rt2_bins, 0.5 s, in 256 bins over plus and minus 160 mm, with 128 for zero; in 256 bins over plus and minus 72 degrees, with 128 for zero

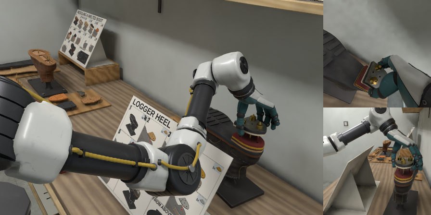R 500 -617 238, -8 -7 -99, 58 -81 1, 60, tips 13 8 125, 21 83 126, 4 84 125, -13 107 122, -28 104 102. Base. Camera -270 -427 658, 89 9 -44, 12 -99 4

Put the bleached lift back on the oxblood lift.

0 127 127 125 128 127 128 136 128 128 128 128 128 128 128 128 128 128 128 128 128 128 128 128 128 128
